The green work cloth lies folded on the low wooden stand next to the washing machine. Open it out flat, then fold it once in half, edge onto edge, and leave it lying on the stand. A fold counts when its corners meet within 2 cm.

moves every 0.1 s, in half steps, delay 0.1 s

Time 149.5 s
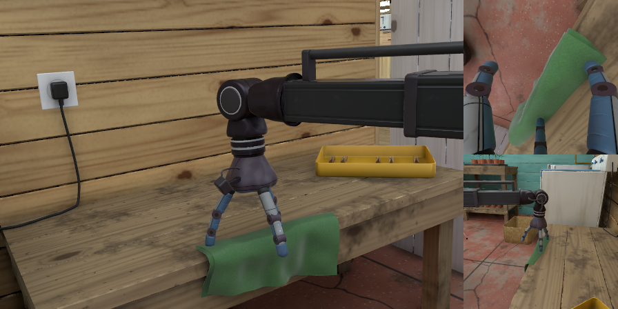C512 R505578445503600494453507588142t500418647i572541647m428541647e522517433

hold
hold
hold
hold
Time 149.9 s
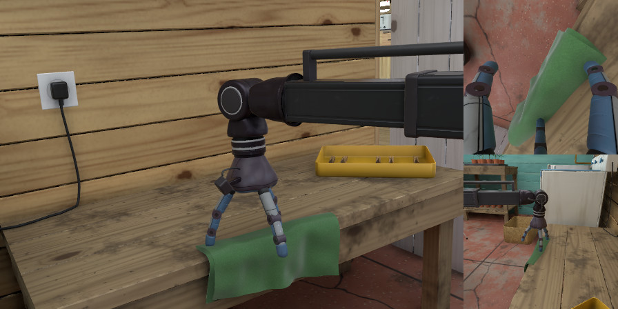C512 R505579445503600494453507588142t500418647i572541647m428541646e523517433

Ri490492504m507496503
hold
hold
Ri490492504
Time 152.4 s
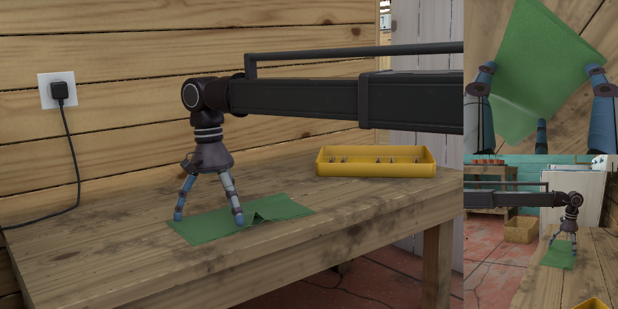C512 R487578480504600492446509584142t500418647i570545646m430543646e502518468

R460502498497524495500i494498502m503499501
R452504492497526495500i495500501
R451504486497522495500i496501501
R452504484498518494500i498502501m506498502
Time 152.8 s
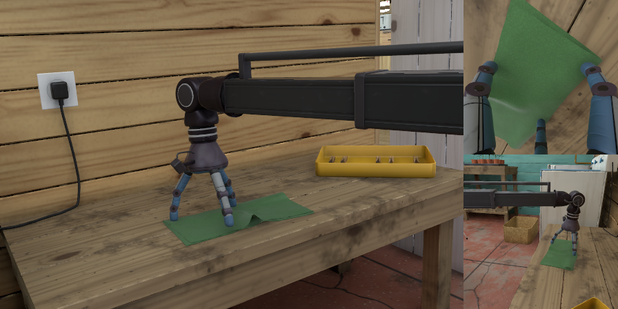C512 R483578480503600492455509589142t500418647i567539648m427543646e499518468

R463502485498514492500i500502501
R474502488i501502500m507496503
Ri501501500
R491502496496500493500i502500500m506496503
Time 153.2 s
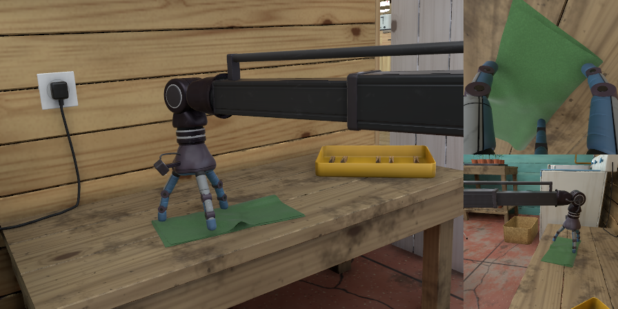C512 R477578478502600492464508593142t500418647i567542648m429543646e494517466

R496502499
Ri502499500m506496503
hold
Ri501498500m506496503
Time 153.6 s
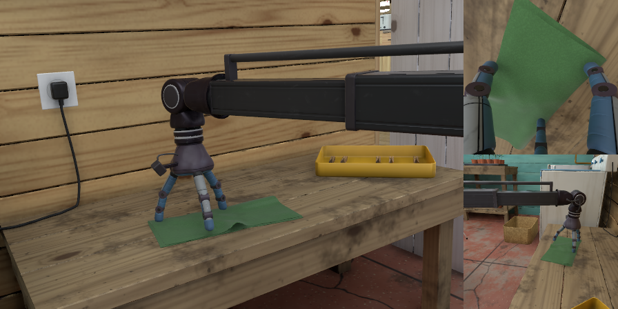C512 R476578478503600492464509593142t500418647i571543647m429542646e493517466

R495494497e488494503
R495482497e488480503
R497466497i500498501m506496503e490464503
R498448499m503498501e493454504
R500432500m497501498e495444505
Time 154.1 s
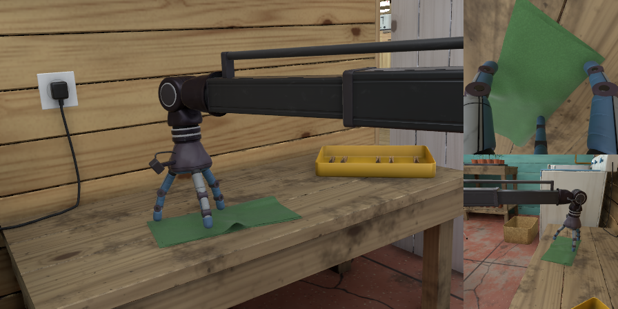C512 R476576477504599491464510593142t500418647i571541647m433539649e492515466

R500428500i499500500m495503498e497442505
R500426500e499440502
R500428500e500442500
R500428500e500442500
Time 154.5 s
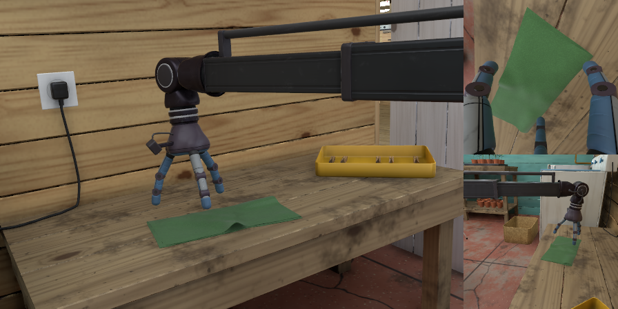C512 R476567477505599490464512593142t500418647i571541647m430541647e491505467

R500430500e502442499
R500428500e502442499
R500428500e502442499
R500428500e502442499
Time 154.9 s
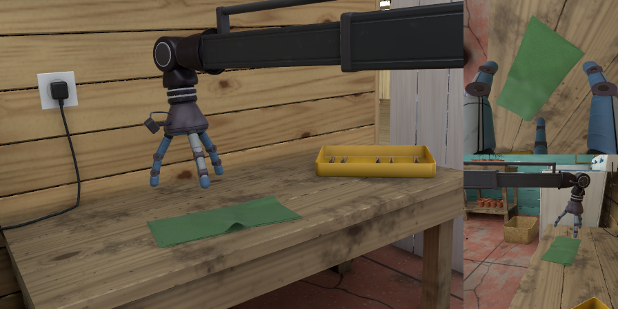C512 R476557477505599490464512593142t500418647i571541647m429541647e491495467

R500430500e502442499
R500430500e502442499
R500436500e503442497
R502446499e503446497
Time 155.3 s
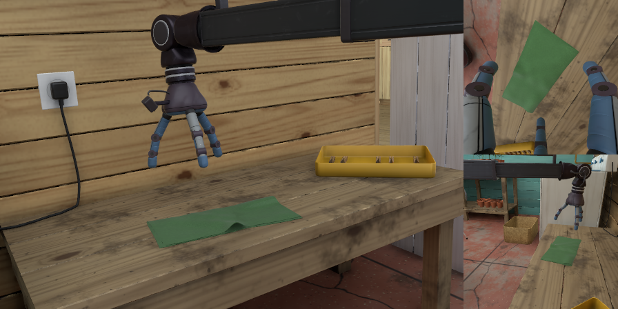C512 R476547478505599490464512593142t500418647i571541647m429541647e491485467

R502464499e503464497
hold
hold
hold
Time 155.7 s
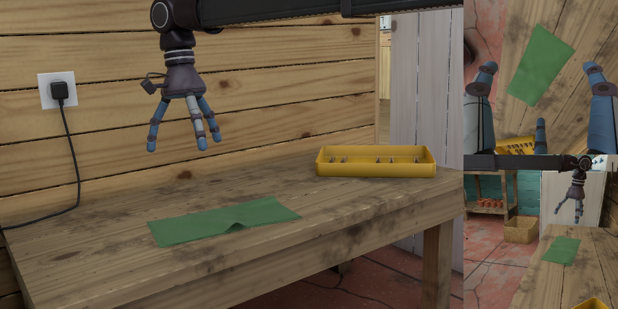C512 R476540477505599490464511593142t500418647i571541647m429541647e491478467

hold
hold
hold
hold
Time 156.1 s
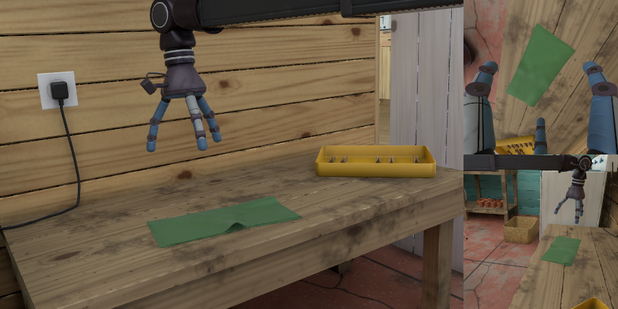C512 R476540477505599490464511593142t500418647i571541647m429541647e491478467

hold
hold
hold
